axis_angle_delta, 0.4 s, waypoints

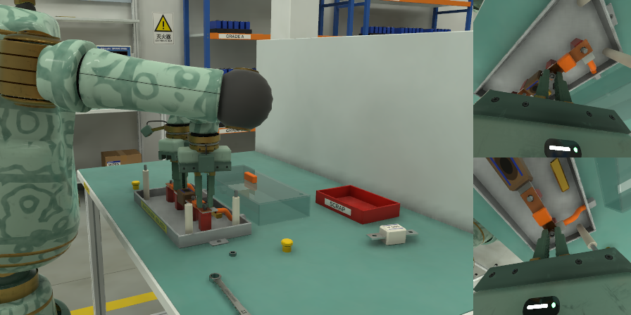R 406 -118 71, 0 0 -100, 96 -29 0, 12. L 407 36 69, 0 -1 -100, 81 59 0, 12. Base. Camera 23 -1006 392, 45 86 -22, 89 -46 0

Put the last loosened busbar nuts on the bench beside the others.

right position: -0.1 -0.2 0.4; rotation: -0.01 0.01 1.00 21.3; gripper: 0.0
left position: 0.1 0.2 0.6; rotation: 0.01 -0.01 1.00 28.6; gripper: 0.0
base: 0.0 0.0 0.0
